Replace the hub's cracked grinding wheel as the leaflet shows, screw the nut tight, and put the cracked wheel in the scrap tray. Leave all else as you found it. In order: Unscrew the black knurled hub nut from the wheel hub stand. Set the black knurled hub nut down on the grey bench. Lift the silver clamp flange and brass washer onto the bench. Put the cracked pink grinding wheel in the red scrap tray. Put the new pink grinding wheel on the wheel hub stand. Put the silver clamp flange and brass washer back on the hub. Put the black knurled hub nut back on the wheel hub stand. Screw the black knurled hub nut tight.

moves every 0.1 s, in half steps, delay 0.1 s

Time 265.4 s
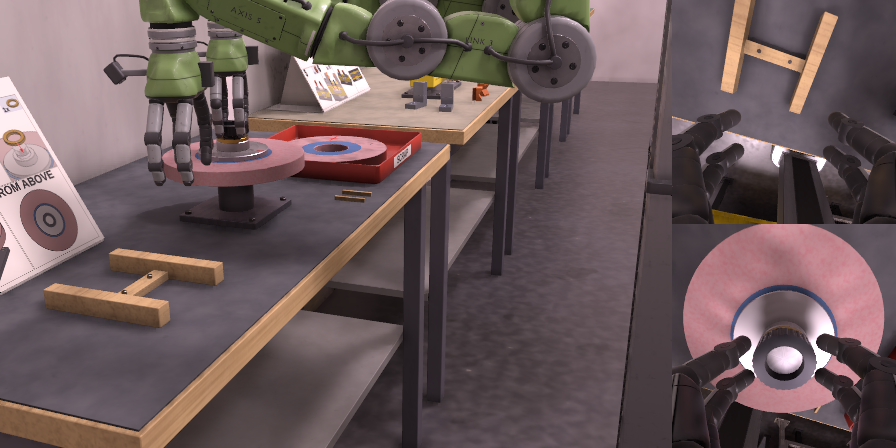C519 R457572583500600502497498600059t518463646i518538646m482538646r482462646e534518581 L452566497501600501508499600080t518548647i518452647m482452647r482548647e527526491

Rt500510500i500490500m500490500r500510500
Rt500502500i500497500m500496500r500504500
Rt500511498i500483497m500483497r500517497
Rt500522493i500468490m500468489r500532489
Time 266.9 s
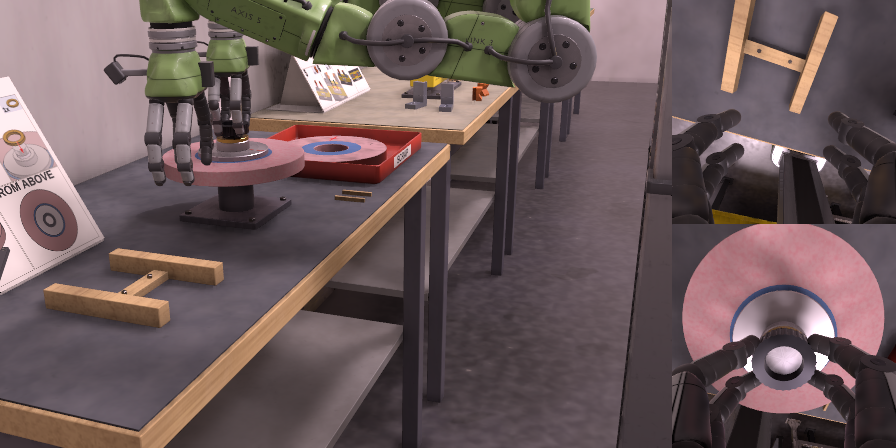C519 R457573583500600502512498599042t519471646i518529646m482528646r482472646e534519581 L452566497501600501508499600080t518548647i518452647m482452647r482548647e527526491

R504502501500554500500
R502502501500564500500
R504502501500574500500
R504502501500582500500
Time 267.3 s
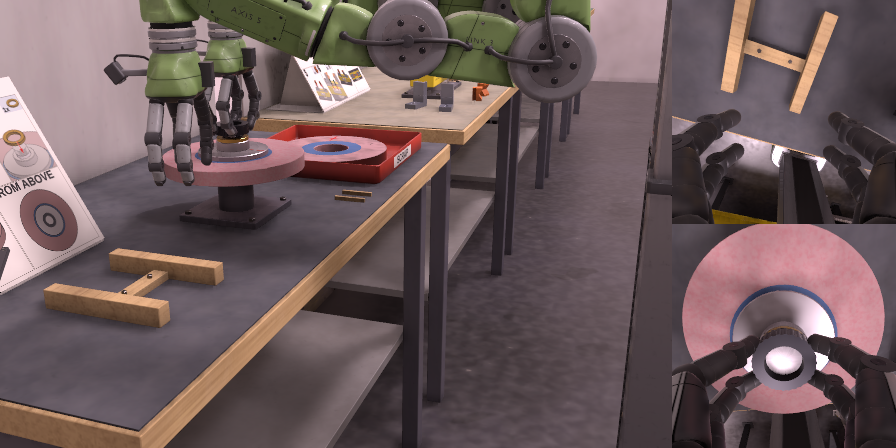C519 R457573584501600502556498583042t519471646i518529646m482528646r482472646e534521581 L452566497501600501508499600080t518548647i518452647m482452647r482548647e527526491

R504502501500586500500
R504502501500586500500
R504500501500584500500
R504500501500584500500
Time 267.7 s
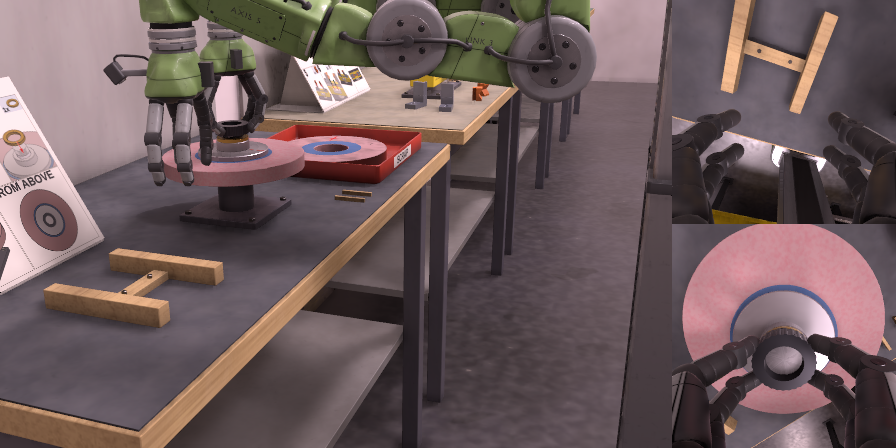C519 R458573583502600501594498533042t519471646i518529646m482528646r482472646e533524581 L452566497501600501508499600080t518548647i518452647m482452647r482548647e527526491

R504500501500584500500
R504500501500586500500
R506500502500586500500
R506500502500584500500
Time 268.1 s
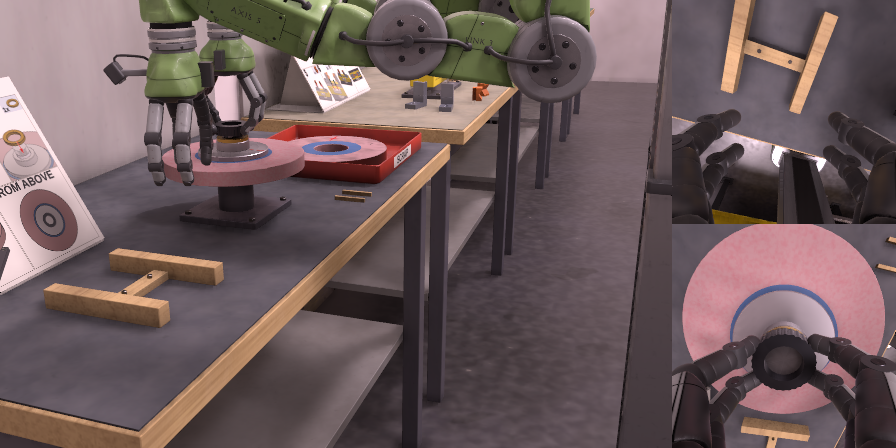C519 R458573583502600499596498471042t519471646i518529646m482528646r482472646e533527581 L452566497501600501508499600080t518548647i518452647m482452647r482548647e527526491

R506500502500584500500
R506500502500584500500
R506500502500584500500
R506500502500586500500
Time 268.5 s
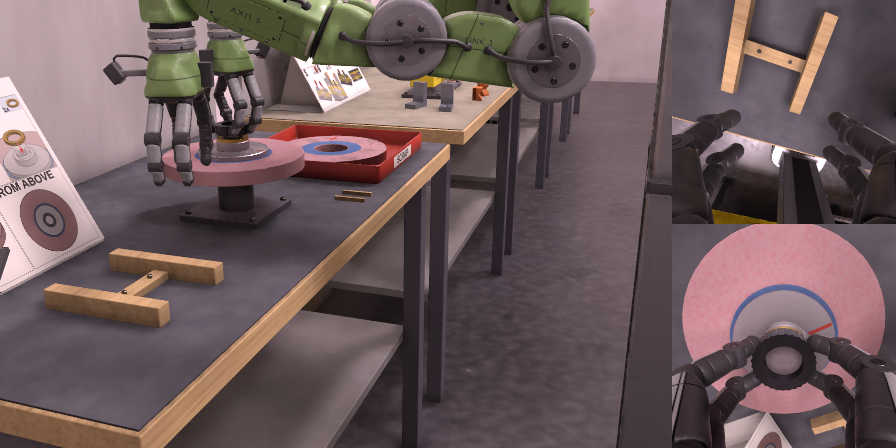C519 R458573582501600498559498420042t519471646i518529646m482528646r482472646e532529581 L452566497501600501508499600080t518548647i518452647m482452647r482548647e527526491

R506500500500586500500
R506500500500584500500
R506500500500584500500
R506500500500584500500
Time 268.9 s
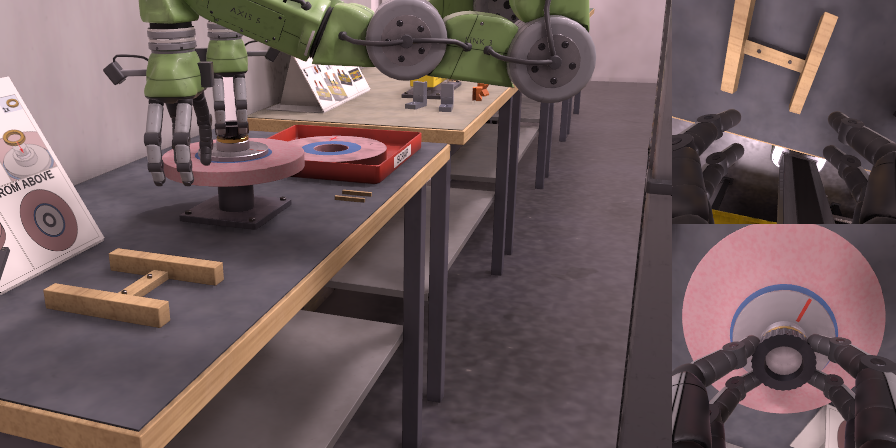C519 R458573582500600498499498400042t519471646i518529646m482528646r482472646e532532581 L452566497501600501508499600080t518548647i518452647m482452647r482548647e527526491

R506500500500584500500
R506500500500584500500
R506500500500584500500
R506500500500586500500
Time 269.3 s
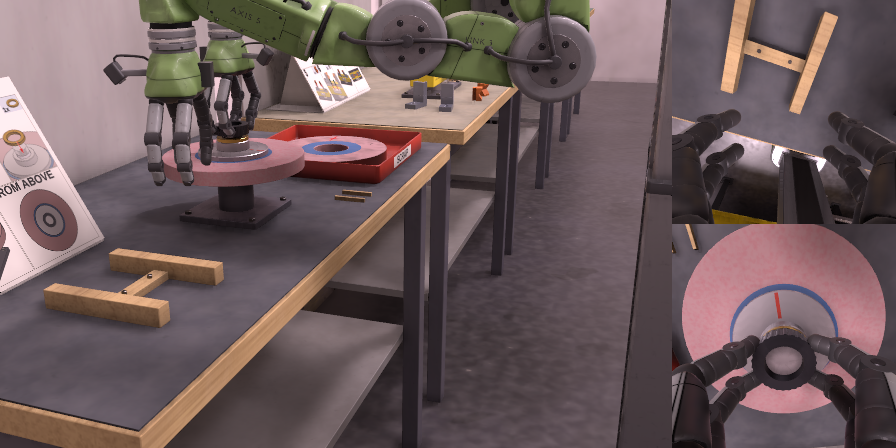C519 R457573582498600499440498420042t519471646i518529646m482528646r482472646e531534581 L452566497501600501508499600080t518548647i518452647m482452647r482548647e527526491

R506500500500586500500
R504500499500584500500i501463484m501465485r501535485
R504500499500584500500
R504500499500580500500
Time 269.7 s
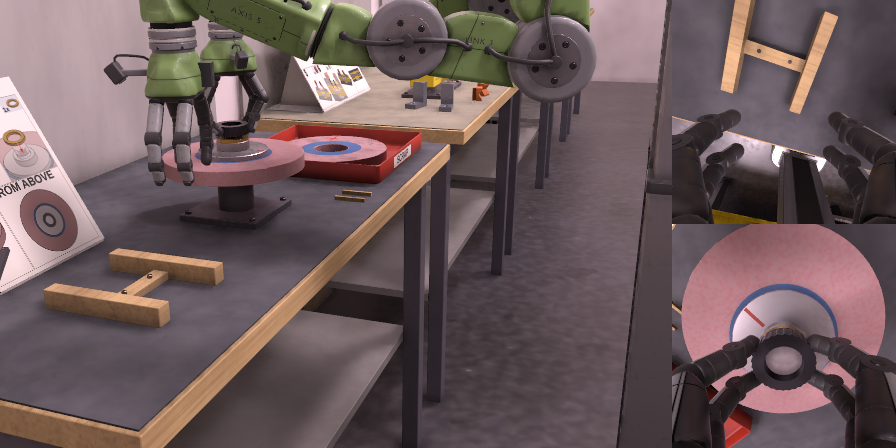C519 R457573582498600500407498464042t519471646i518529646m482528646r482472646e531535581 L452566497501600501508499600080t518548647i518452647m482452647r482548647e527526491

R504500499498572499500
R504500499498562499500
R504500499500552500500
R504500499500542500500
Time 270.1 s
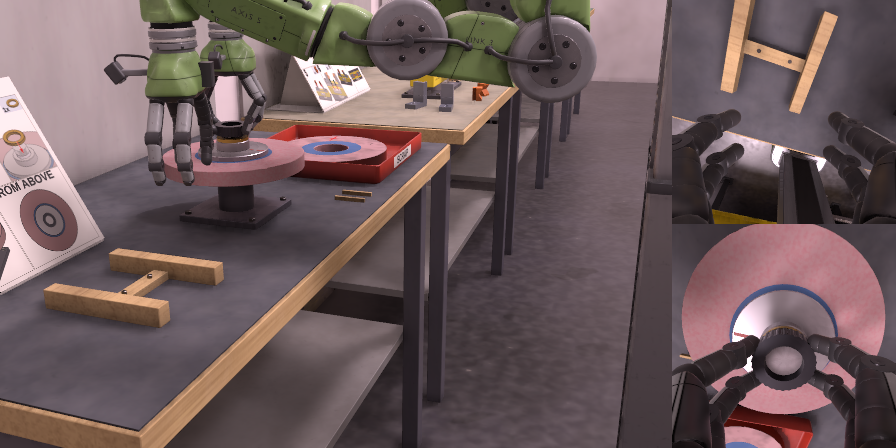C519 R457573583498600500401498515042t519471646i518529646m482528646r482472646e530535581 L452566497501600501508499600080t518548647i518452647m482452647r482548647e527526491

R504498499500530500500
R504498499500520500500
R504498499500510500500
hold
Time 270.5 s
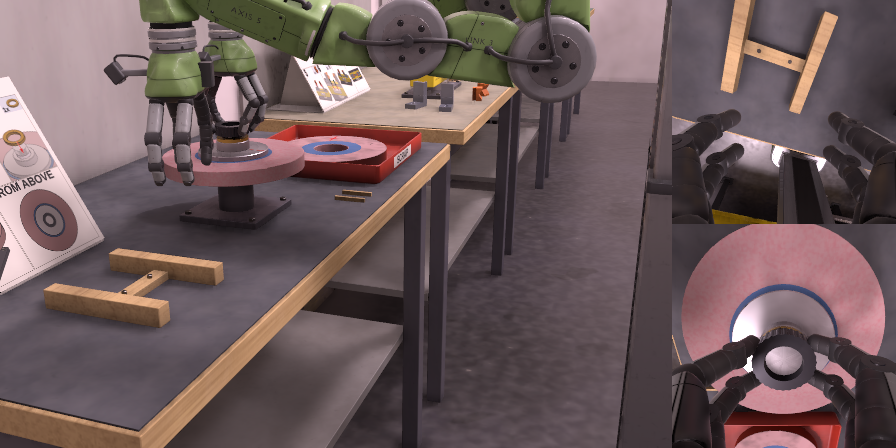C519 R457573583498600501406498535042t519471646i518529646m482528646r482472646e530536581 L452566497501600501508499600080t518548647i518452647m482452647r482548647e527526491

Ri501463484m501465485r501536485
hold
Rt500516496i501476493m501478493r501523493
Rt500503499i500496499m500496499r500504499
Rt500499500i500501500m500501500r500499500
Rt500499500i500501500m500501500r500499500
Rt500498500i500501500m500501500r500499500
Rt500498500i500502500m500502500r500498500
Rt500494500i500505500m500506500r500493500
Ri500506500m500508500r500492500
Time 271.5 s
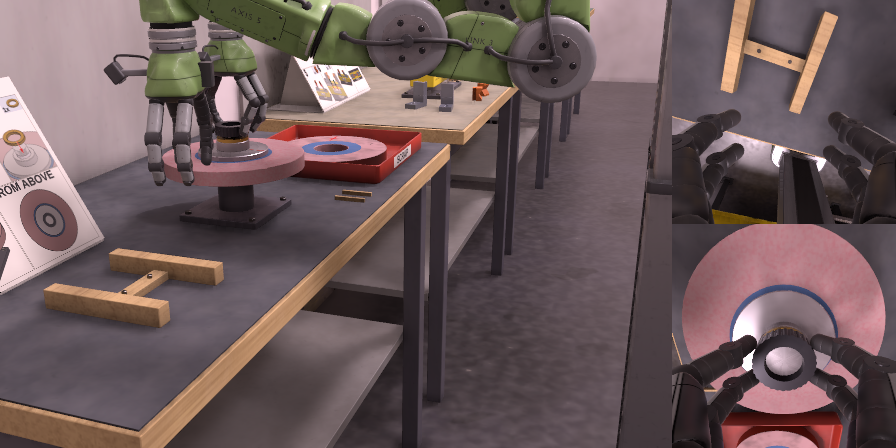C519 R457573583499600501406498535049t519468646i518533646m482532646r482468646e530536581 L452566497501600501508499600080t518548647i518452647m482452647r482548647e527526491

Ri500504501m500506501r500495501
Rt499499501m500502501
R504498501500496500500
R504498501500486500500
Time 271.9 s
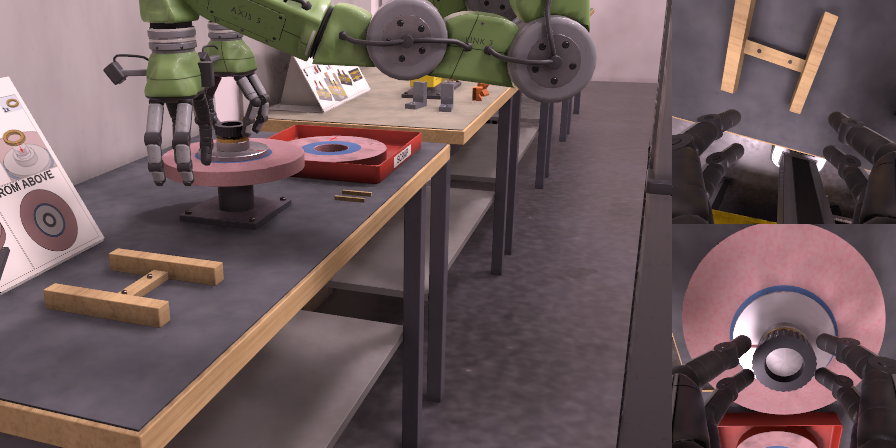C519 R457573582499600501406498535059t518463646i518538647m482538647r482462647e530536581 L452566497501600501508499600080t518548647i518452647m482452647r482548647e527526491

R504498501500474500500
R504498501500460500500
R504496501500446500500
R506496502500434500500
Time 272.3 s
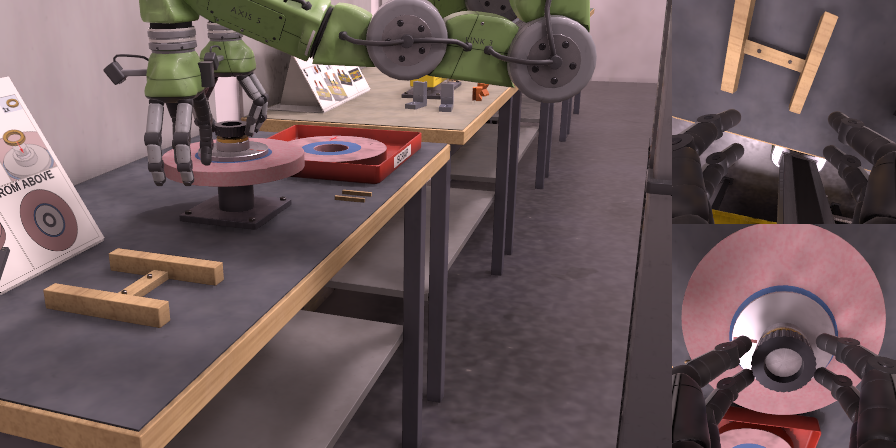C519 R457573582499600500400499506058t518463647i518538647m482538647r482462647e530535581 L452566497501600501508499600080t518548647i518452647m482452647r482548647e527526491

R506498502500422500500
R504500501500408500500
R504498499500400500500
R504498499500396500500
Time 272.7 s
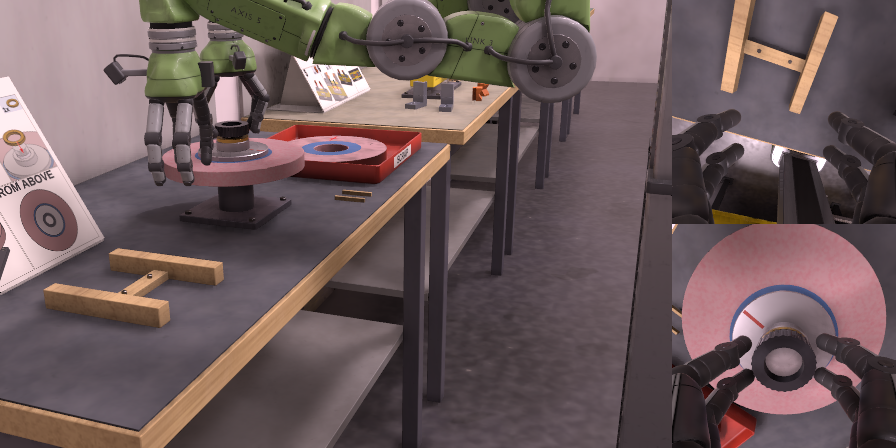C519 R457573582499600500418499443058t518463647i518538647m482538647r482462647e531534581 L452566497501600501508499600080t518548647i518452647m482452647r482548647e527526491

R504498501500396500500
R504496501500396500500
R506498502500396500500
R504498501500396500500
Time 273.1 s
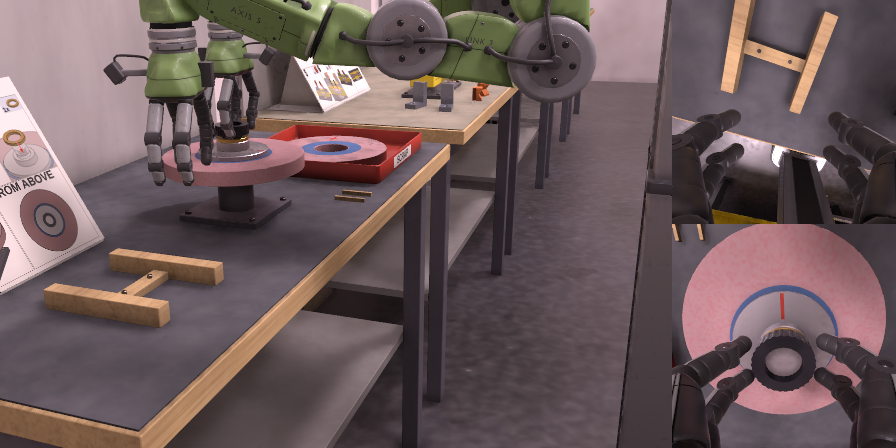C519 R458573582499600499473499404058t518463647i518538647m482538647r482462647e531533581 L452566497501600501508499600080t518548647i518452647m482452647r482548647e527526491

R504498501500396500500
R504498501500396500500
R504498501500396500500
R504498499500396500500
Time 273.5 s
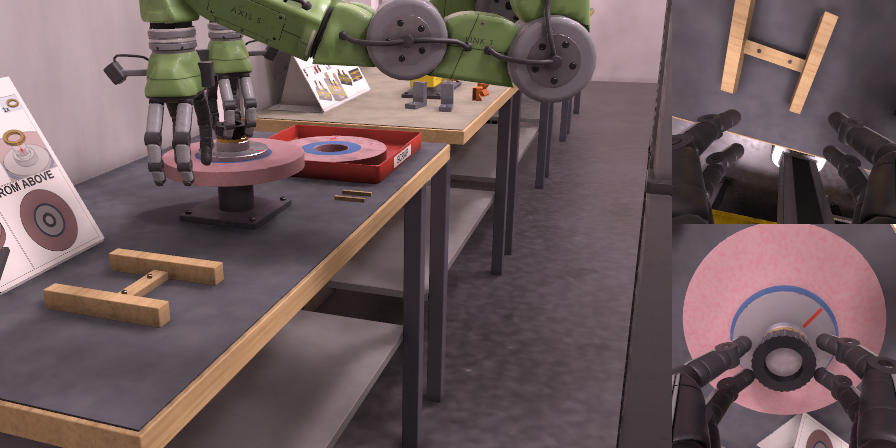C519 R458573582501600499549499413058t518463647i518538647m482538647r482462647e532531581 L452566497501600501508499600080t518548647i518452647m482452647r482548647e527526491

R504496501500396500500
R504498501500396500500
R504498501500398500500
R504498501500396500500
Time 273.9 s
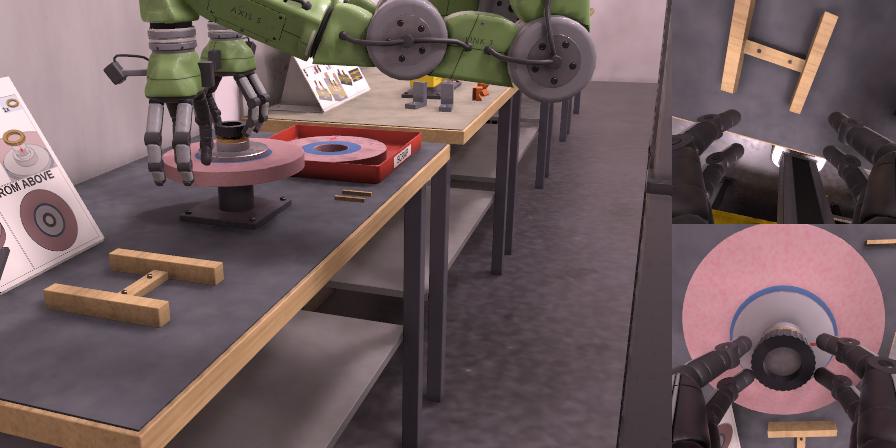C519 R458573583502600500598498482058t518463647i518538647m482538647r482462647e533527581 L452566497501600501508499600080t518548647i518452647m482452647r482548647e527526491

R504498501500396500500
R504500501500396500500
R504498501500396500500
R503498499497396501500
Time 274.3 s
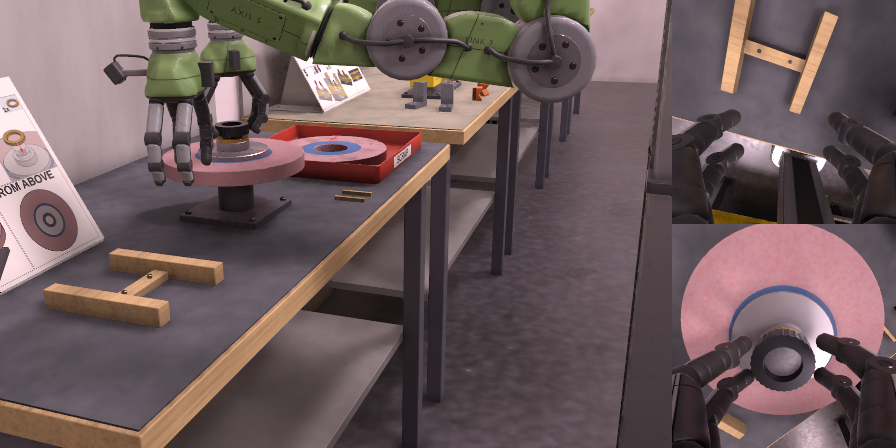C519 R458573584502600501588498548058t518463647i518538647m482538647r482462647e533524581 L452566497501600501508499600080t518548647i518452647m482452647r482548647e527526491

R502498501497400501500
R504498501500410500500
R504498501502422501500
R504498501500436500500
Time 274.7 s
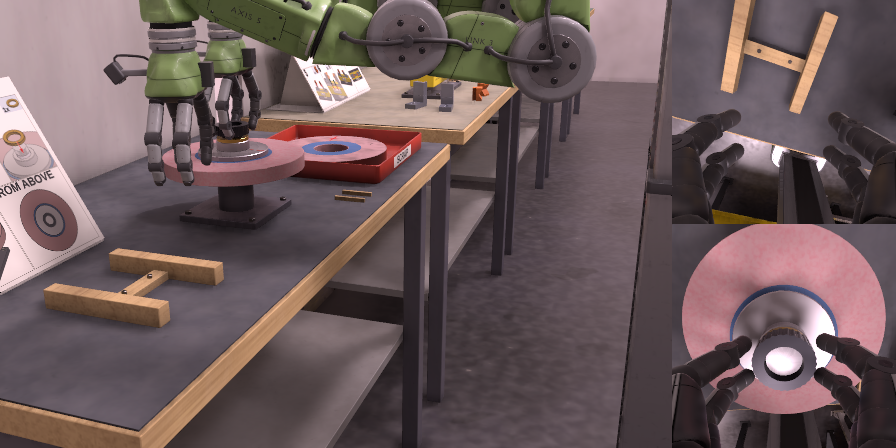C519 R457573583501600502528498596058t518463647i518538647m482538647r482462647e534520581 L452566497501600501508499600080t518548647i518452647m482452647r482548647e527526491

R504498501500450500500
R504498501499462502500
R502498501499474502500
hold
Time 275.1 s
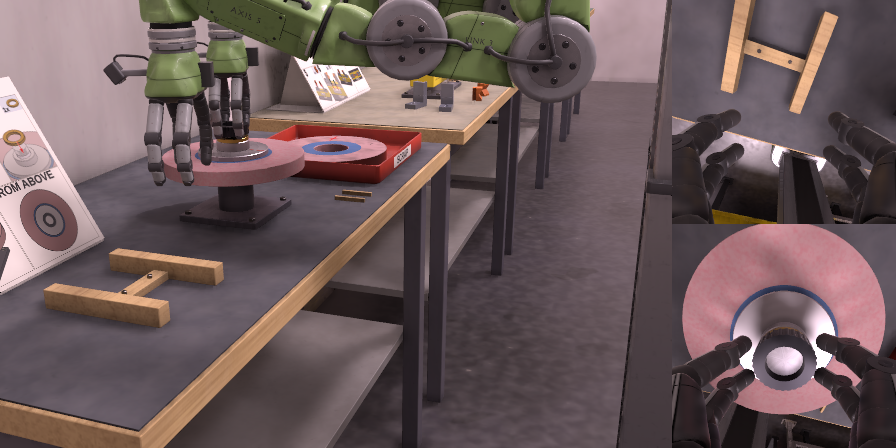C519 R457573583500600502498498600058t518463647i518538647m482538647r482462647e535519581 L452566497501600501508499600080t518548647i518452647m482452647r482548647e527526491

R504498501
Rt500502500i500498500m500498500r500502500
R504498501500500500500t500507500i500493500m500493500r500508500
Rt500507500i500492500m500492500
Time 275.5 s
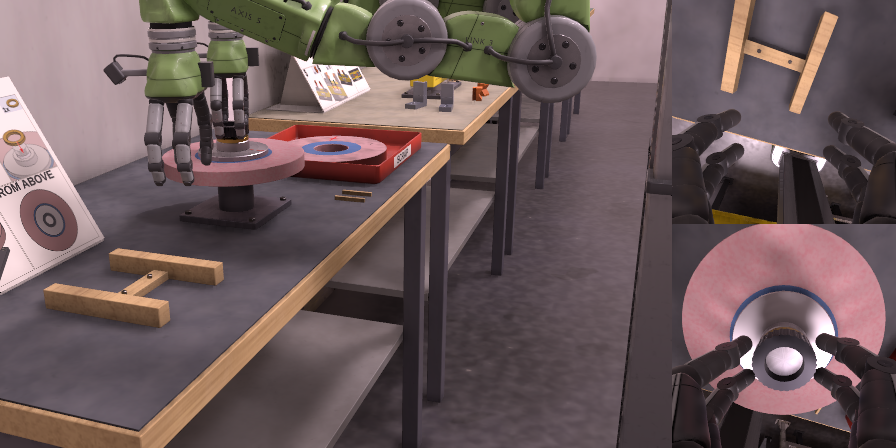C519 R457573583500600502497498600054t518466647i518535647m482535647r482465647e535519581 L452566497501600501508499600080t518548647i518452647m482452647r482548647e527526491

Rt500508499i500489498m500489498r500511498
Rt500518495i500474492m500474492r500526492
Rt500529489i500461483m500461483r500539483
Rt500531487i500458481m500458481r500541481
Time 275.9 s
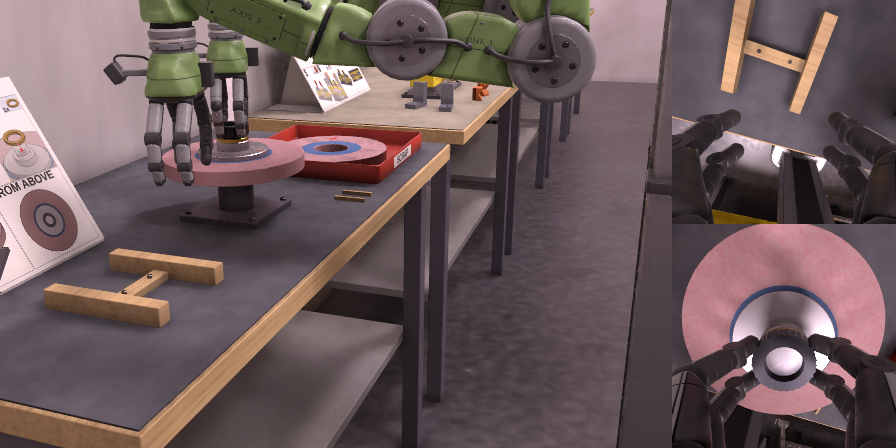C519 R457573583500600502497498600042t518471646i518529646m482529646r482471646e535519581 L452566497501600501508499600080t518548647i518452647m482452647r482548647e527526491

Rt500528489i500461483m500461483r500538483
Rt500526490i500463484m500463484r500536484
Ri500464485m500464485r500535485
Rt500525491i500465486m500465486r500534486
hold
hold
Rt499524492i500466487m500466487r500533487
Rm500467487
hold
Ri500467487r500532487
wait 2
R504496501500504500500
R504496501500512500500
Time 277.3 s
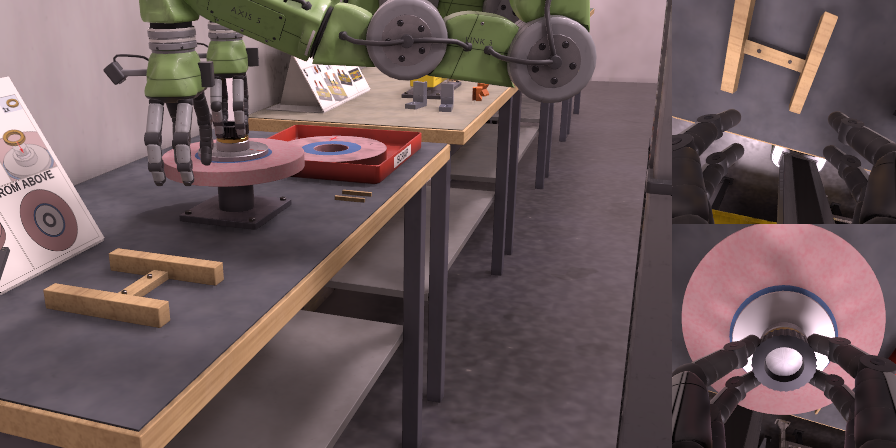C519 R457573583500600502497498600041t519472646i518529646m482529646r482472646e535519581 L452566497501600501508499600080t518548647i518452647m482452647r482548647e527526491

R504498499500522500500
R504498499500532500500
R504498501500542500500
R504500501500554500500
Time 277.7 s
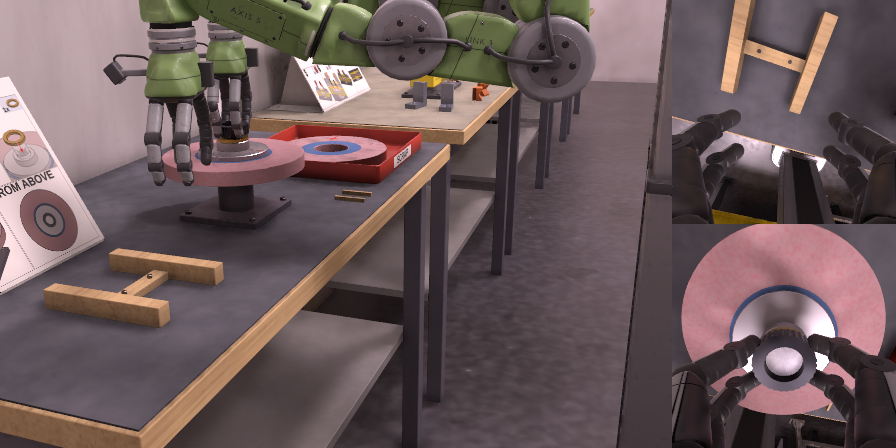C519 R457573583501600502517498599041t519472646i518529646m482529646r482472646e534520581 L452566497501600501508499600080t518548647i518452647m482452647r482548647e527526491

R504500501500564500500
R504500501500574500500
R504502501500582500500
R504502501500584500500
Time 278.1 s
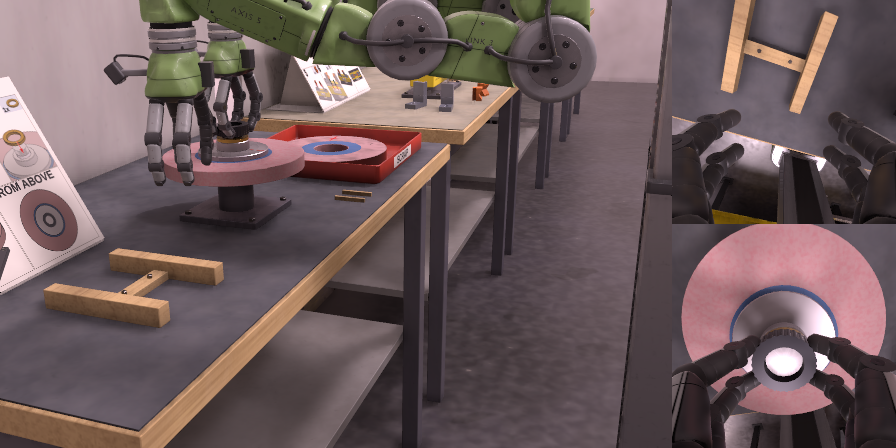C519 R457573584501600501562498578041t519472646i518529646m482529646r482472646e534523581 L452566497501600501508499600080t518548647i518452647m482452647r482548647e527526491

R504502501500584500500
R504502501500584500500
R504502501500584500500
R504500499500584500500
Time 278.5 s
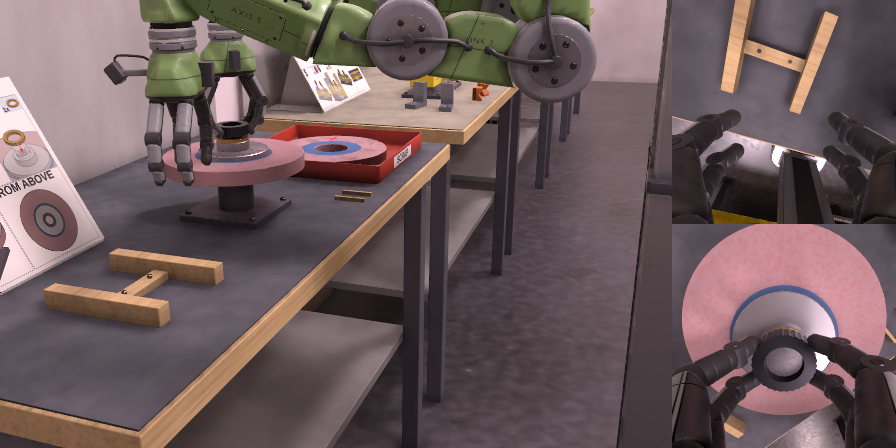C519 R458573583502600500594498533041t519472646i518529646m482529646r482472646e533525581 L452566497501600501508499600080t518548647i518452647m482452647r482548647e527526491

R504500499500586500500
R504500501500586500500
R504500499500584500500
R504500499500584500500
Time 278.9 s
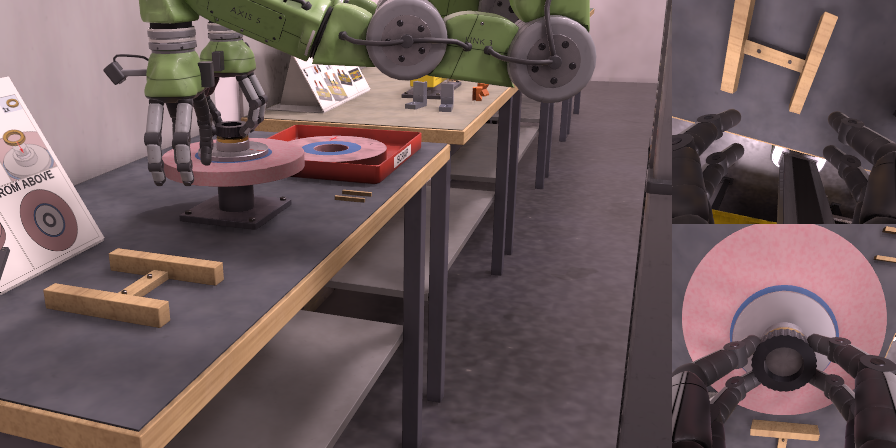C519 R458573583501600499593498463041t519472646i518529646m482529646r482472646e533528581 L452566497501600501508499600080t518548647i518452647m482452647r482548647e527526491

R504500499500584500500
R504500499500584500500
R504500499500584500500t499524491i501467487m501467487r501532487
R504500499500586500500i501467487m501467487r501532487
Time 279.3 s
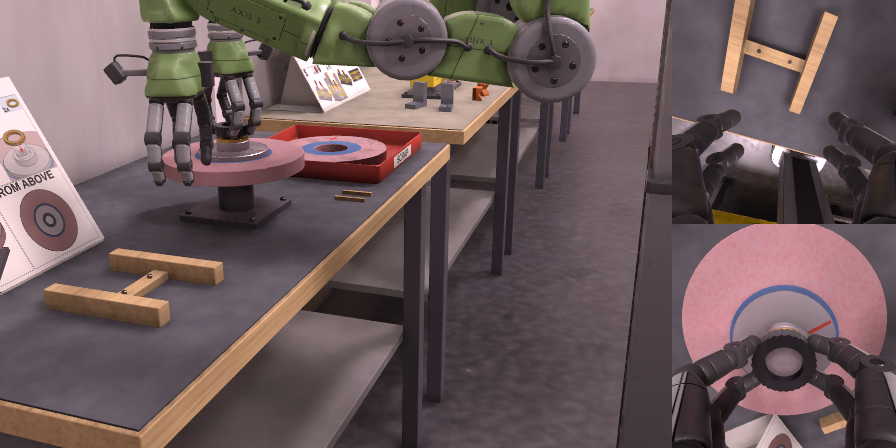C519 R458573583501600499559499420041t519472646i518529646m482528646r482472646e532530581 L452566497501600501508499600080t518548647i518452647m482452647r482548647e527526491

R504500499500586500500i501467487m501467487r501532487
R504500499500584500500i501466487m501467487r501533487
R504500499500584500500i501466487m501466487r501533487
R504498499500584500500i501466487m501466487r501533487
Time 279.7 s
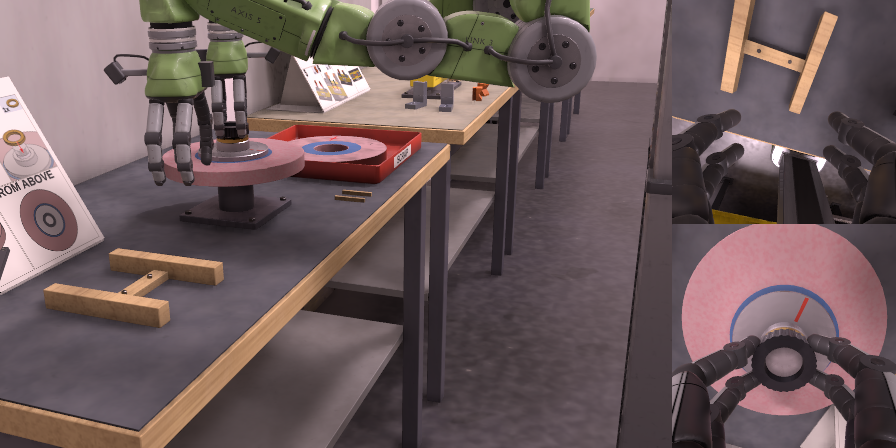C519 R458573582500600499492499400041t518472646i518529646m482529646r482472646e531532581 L452566497501600501508499600080t518548647i518452647m482452647r482548647e527526491

R504498499500584500500i501466487m501466487r501533487
R504500499500586500500i501466487m501466487r501533487
R504500499500584500500i501467487m501466487r501533487
R504498499500584500500i501466487m501466487r501533487
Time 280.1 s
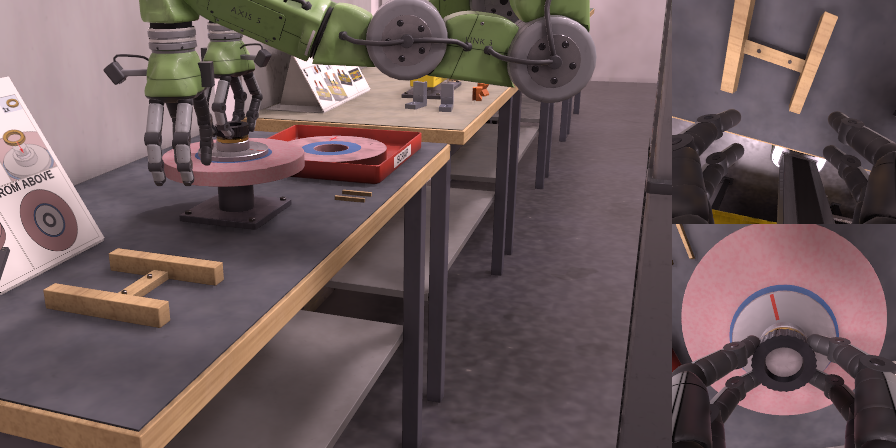C519 R457573582499600499440499420041t518472646i518529646m482529646r482472646e531534581 L452566497501600501508499600080t518548647i518452647m482452647r482548647e527526491

R504498499500584500500i501466487m501466487r501533487
R504500499500586500500i501466487m501466487r501533487
R504500499500582500500i501467487m501467487r501533487
R504498499500572500500i501467487m501466487r502533487
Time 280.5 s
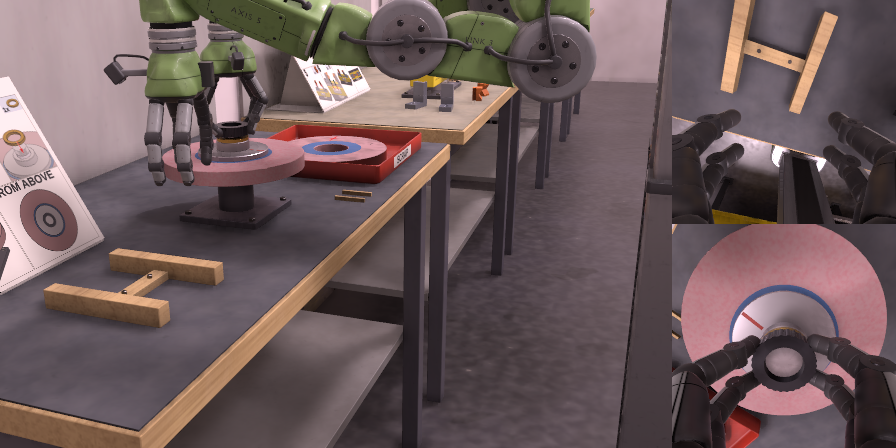C519 R457573582499600500402499479041t518472646i518529646m482529646r482472646e531535581 L452566497501600501508499600080t518548647i518452647m482452647r482548647e527526491

R504498499500562500500i502466487m502466487r502533487
R504498499500552500500i502466487m502466487r502533487
R504500499500542500500i502466487m502466487r502533487
R504500499500530500500i502466487m502466487r502533487
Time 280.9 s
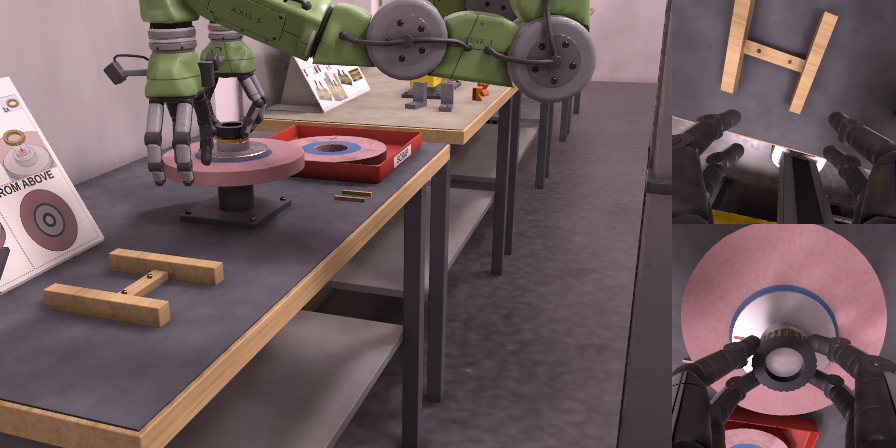C519 R457573582499600500402499519041t518472646i518529646m482529646r482472646e530536581 L452566497501600501508499600080t518548647i518452647m482452647r482548647e527526491

R504498499500520500500i502466487m502466487r502533487
R504498499500510500500i502466487m502466487r502532487
Ri502466487m502466487r502532487
Ri502466487m502466487r502533487
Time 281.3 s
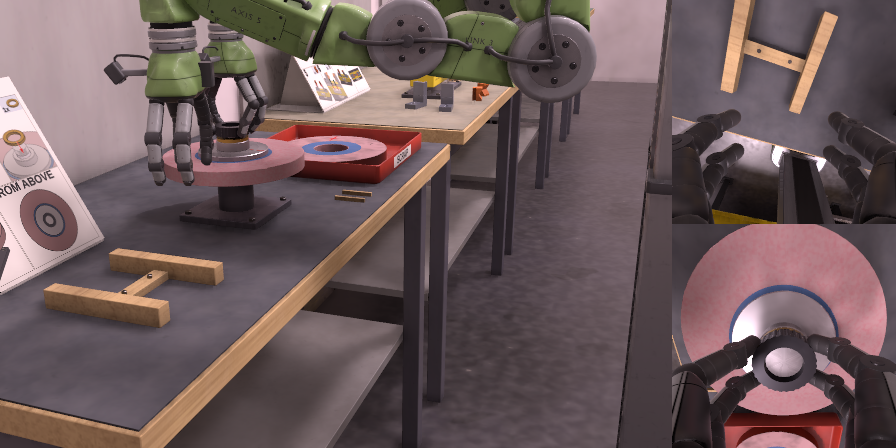C519 R457573583499600501407498536041t518472646i518529646m482529646r482472646e530536581 L452566497501600501508499600080t518548647i518452647m482452647r482548647e527526491

Ri502466487m502466487r502533487
Rt500515496i501479494m501479494r501521494
Rt500503499i500496499m500496499r500504499
Rt500499500i500501500m500501500r500499500
Rt500499500i500501500m500501500r500499500
Rt500498500i500501500m500501500r500499500
Rt500498500i500501500m500501500r500498500
Rt500493500i500506500m500506500r500493500
R504498501t500494500i500507500m500507500r500492500
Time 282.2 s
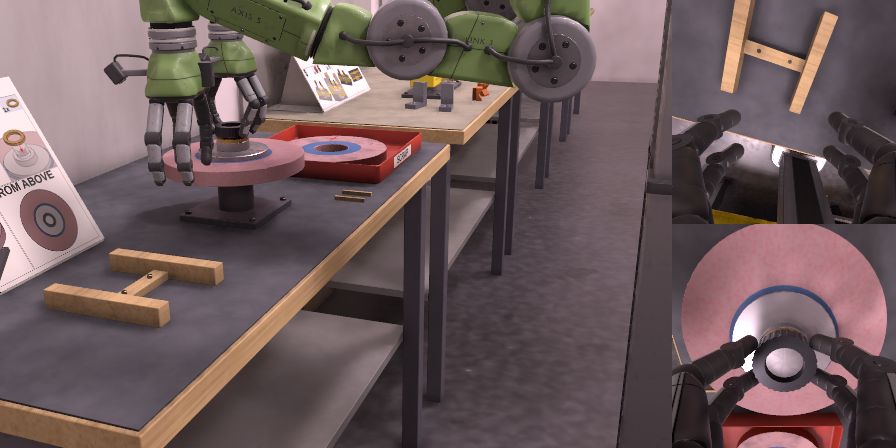C519 R457573582499600501406499535047t519469646i518532646m482532646r482469646e530536581 L452566497501600501508499600080t518548647i518452647m482452647r482548647e527526491

Ri500505500r500494500
Rm500502500r500498500
R504498501500496500500
R504498501500486500500
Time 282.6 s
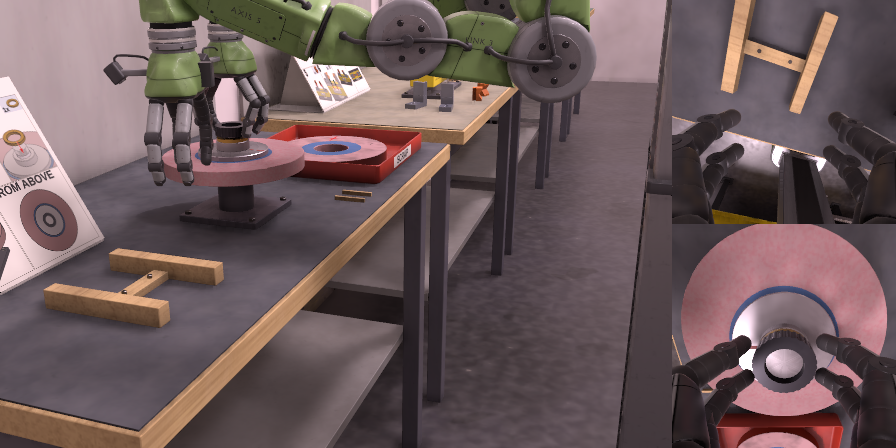C519 R457574582499600501406499535059t519463646i518538646m482538646r482462646e530536581 L452566497501600501508499600080t518548647i518452647m482452647r482548647e527526491

R504498501500474500500
R504498501500460500500
R504496499500446500500
R506496500499434502500
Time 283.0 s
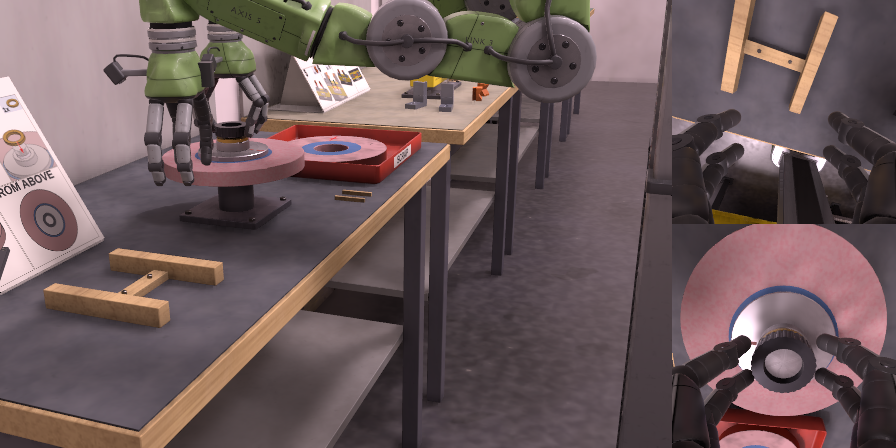C519 R456574582499600501401499517059t519463646i518538646m482538646r482462646e530535581 L452566497501600501508499600080t518548647i518452647m482452647r482548647e527526491

R506498502499422502500
R504498501500408500500
R504496501500400500500
R504498501500396500500
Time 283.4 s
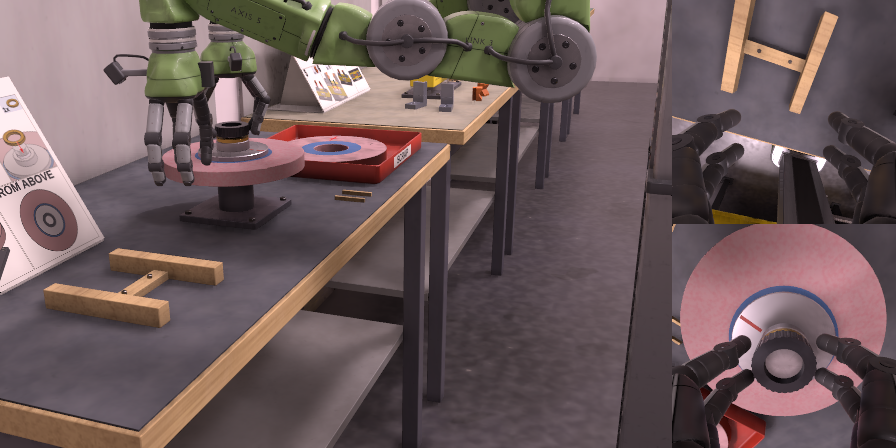C519 R457573582498600499413498451059t519463646i518538646m482538646r482462646e531535581 L452566497501600501508499600080t518548647i518452647m482452647r482548647e527526491

R504500501500396500500
R504498501500396500500
R504498501500396500500
R504498501500396500500
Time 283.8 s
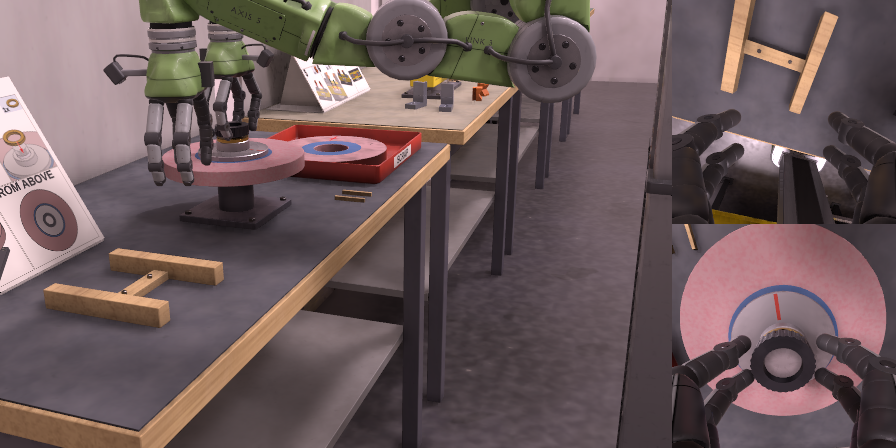C519 R458574582499600498473498404059t519463646i518538646m482538646r482462646e531533581 L452566497501600501508499600080t518548647i518452647m482452647r482548647e527526491

R504498501500396500500
R504498499500396500500
R504496501500396500500
R504498501500396500500
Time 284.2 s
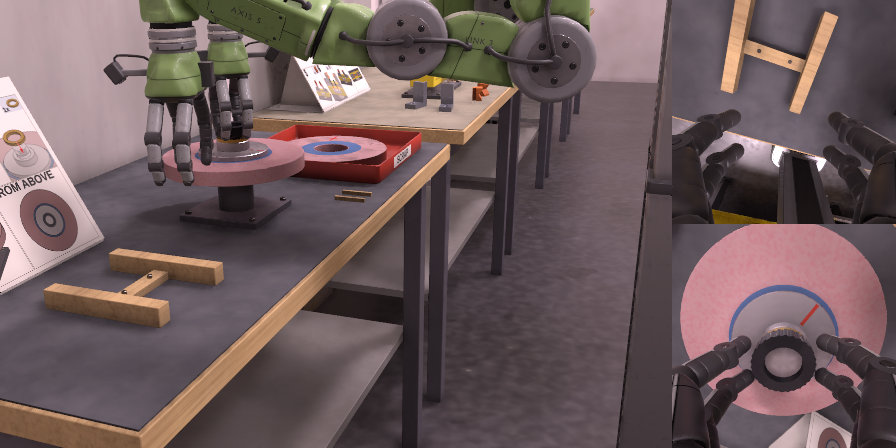C519 R458573582501600498548498413059t519463646i518538646m482538646r482462646e532530581 L452566497501600501508499600080t518548647i518452647m482452647r482548647e527526491

R504498501499396502500
R504498499499396502500
R504498501500396500500
R504498501500396500500
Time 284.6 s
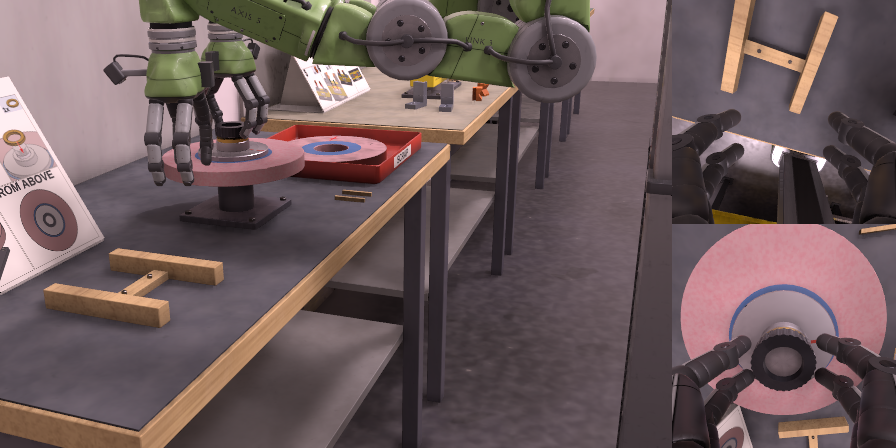C519 R458573583502600499593498463059t519463646i518538646m482538646r482462646e533528581 L452566497501600501508499600080t518548647i518452647m482452647r482548647e527526491

R504498501500396500500
R504500501499396502500
R504498501499396502500
R504498501500396500500
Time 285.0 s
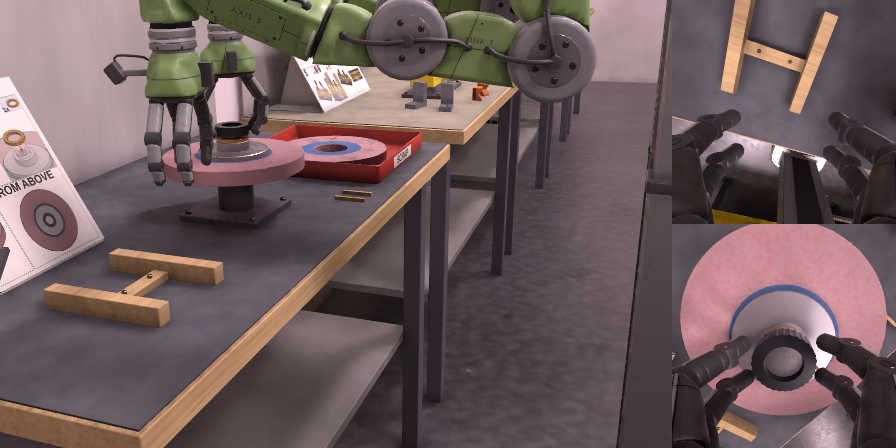C519 R458574583502600500592498540059t519463646i518538646m482538646r482462646e533525581 L452566497501600501508499600080t518548647i518452647m482452647r482548647e527526491

R504498501500400500500
R502498501500408500500
R504498501500422500500
R504498501499436502500
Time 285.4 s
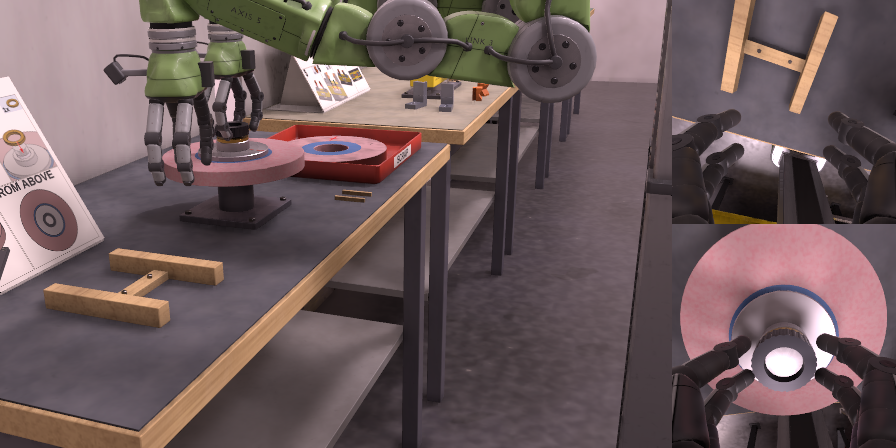C519 R457574583501600502534498594059t519463646i518538646m482538646r482462646e534521581 L452566497501600501508499600080t518548647i518452647m482452647r482548647e527526491

R504498501499450502500
R504498501500462500500
R504498501500474500500
hold
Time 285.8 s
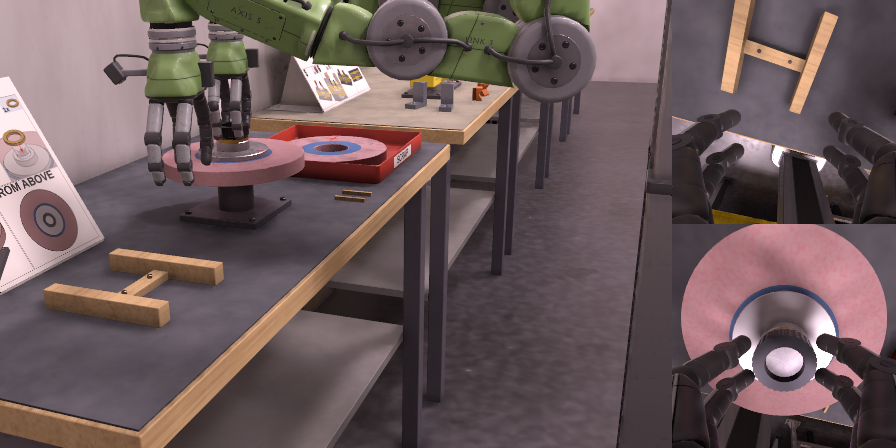C519 R457574583500600502502498600059t519463646i518538646m482538646r482462646e534520581 L452566497501600501508499600080t518548647i518452647m482452647r482548647e527526491

hold
Rt500501501i500499501m500498501r500502501
Rt500507501i500493501m500493501r500507501
Rt500511500i500488500m500488500r500512500
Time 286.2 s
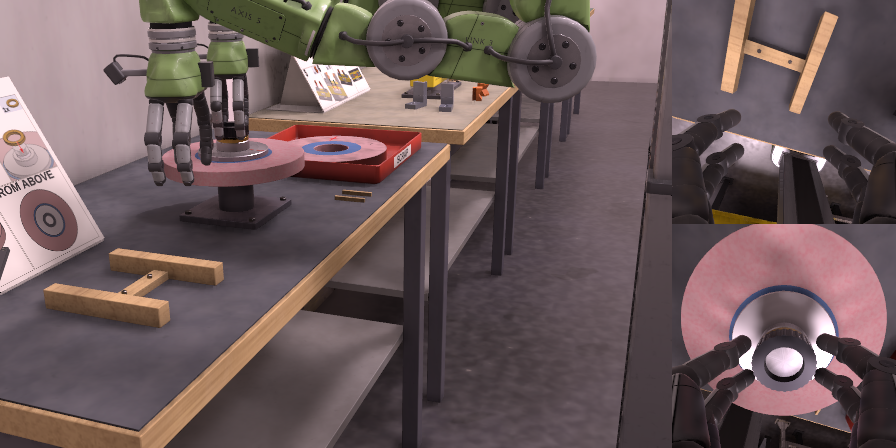C519 R457573583500600502497498600055t519465647i518536647m482536647r482464647e535520581 L452566497501600501508499600080t518548647i518452647m482452647r482548647e527526491

Rt500507498i500489498m500490498r500510498
Rt500517495i500475492m500475492r500525492
Rt500528489i500461483m500462483r500538483
Rt500531488i500457480m500458481r500542480
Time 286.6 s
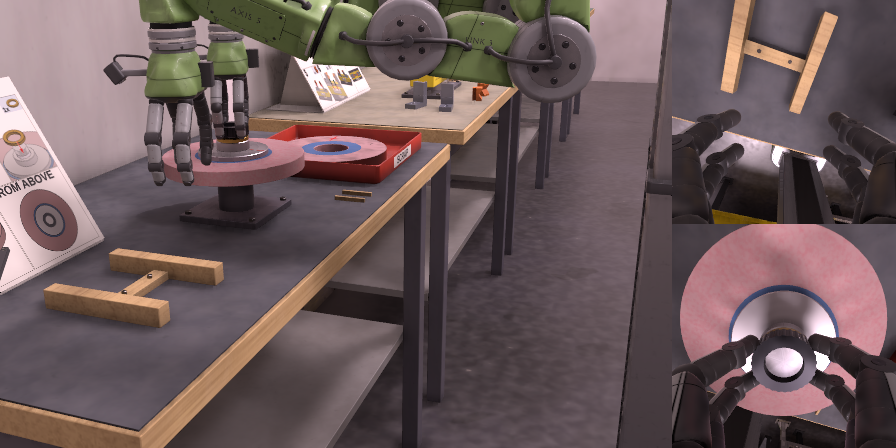C519 R457574583500600502497498600042t519471646i518529646m482528646r482472646e535520581 L452566497501600501508499600080t518548647i518452647m482452647r482548647e527526491

Rt499529488i500459481m500460482r500540481
Rt499527490i500461483m500462484r500538483
Rt499526490i500462484m500463485r500537484
Rm500464485
Rt499525491i500463485m500465486r500535485
R503496499500506500500i500464485
R503498499500516500500m500466486r500535486
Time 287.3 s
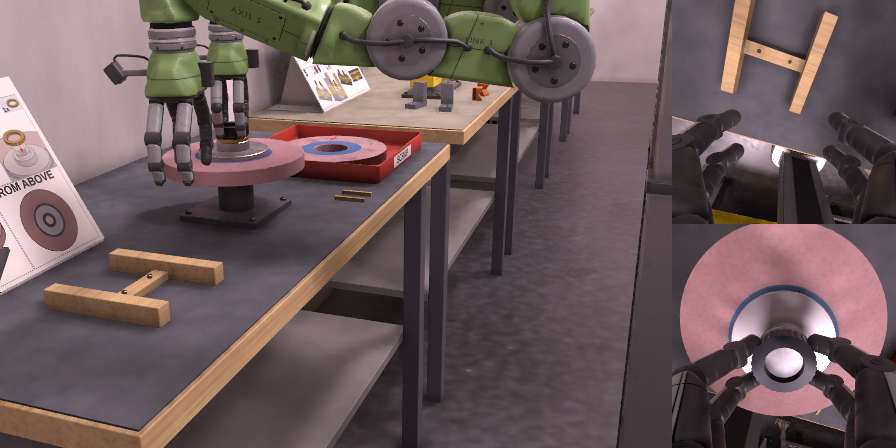C519 R457574583500600502498498600041t519472646i518529646m482528646r482472646e535520581 L452566497501600501508499600080t518548647i518452647m482452647r482548647e527526491

R502498501500528500500
R502498501500538500500
R502500501500548500500
R502500501500558500500
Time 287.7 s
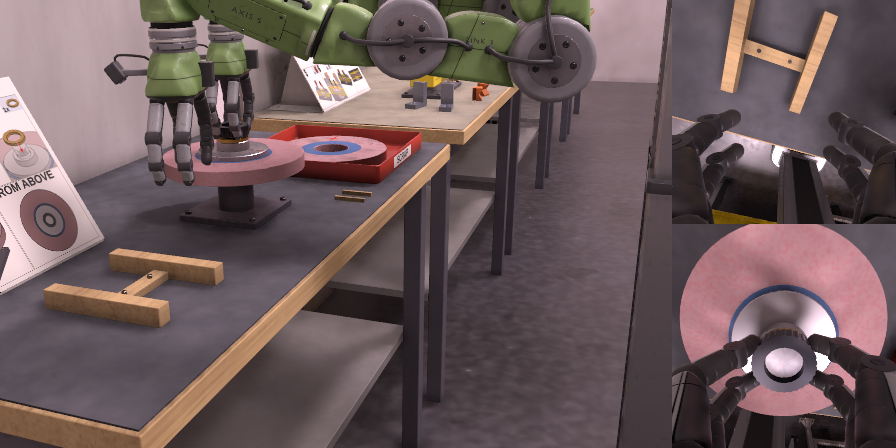C519 R457574583501600502526498597041t519472646i518529646m482528646r482472646e534521581 L452566497501600501508499600080t518548647i518452647m482452647r482548647e527526491

R504500501500570500500
R504502501500580500500
R502502501500584500500
R504502501500586500500
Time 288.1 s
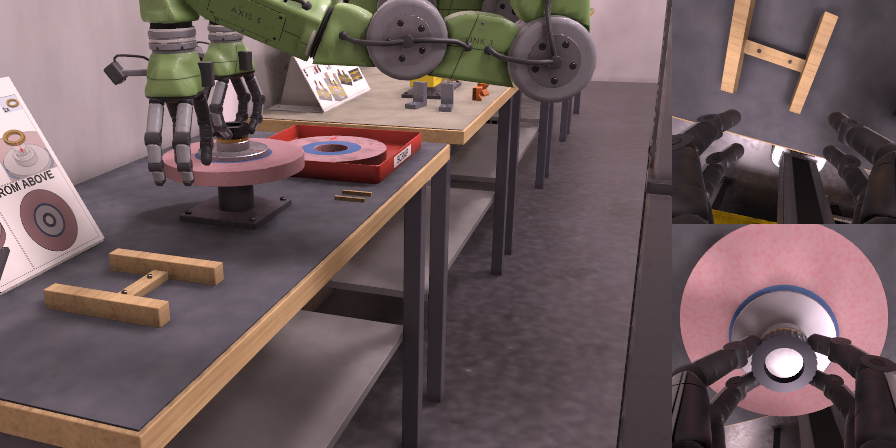C519 R457574583501600501568498573041t519472646i518529646m482528646r482472646e534523581 L452566497501600501508499600080t518548647i518452647m482452647r482548647e527526491

R504502501500586500500
R504502501500584500500
R504502501500584500500
R504502501500584500500
